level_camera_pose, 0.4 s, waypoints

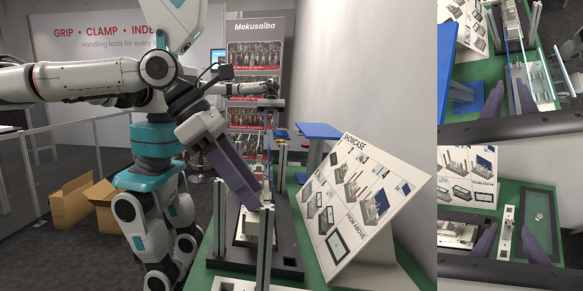R 61 184 376, 60 79 -12, -19 0 -98, 54. L 239 210 1069, -12 79 -60, -98 0 19, 30. Base. Camera 1223, 0 25 97, 100 0 0
R515546344560579488481500402054 L560552517488579440402500519030 B500500500

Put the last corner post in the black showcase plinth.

R523556343559580489482500402054
